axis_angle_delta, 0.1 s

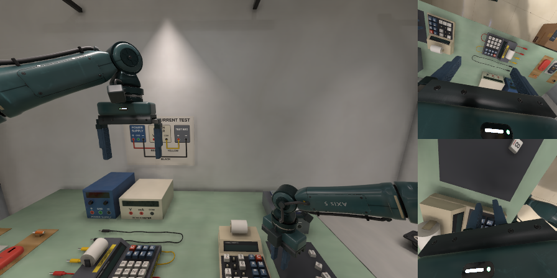R 493 -239 61, 0 0 -100, -90 -44 -1, 24. L 485 160 406, 0 0 -100, 0 100 0, 110. Base. Camera 122 -5 513, 98 -5 -20, -5 -100 0

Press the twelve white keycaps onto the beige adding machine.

right position: -1.3 -5.4 -0.8; rotation: 0.00 0.02 -1.00 21.0
left position: 0.0 0.0 0.0
base: 0.0 0.0 0.0
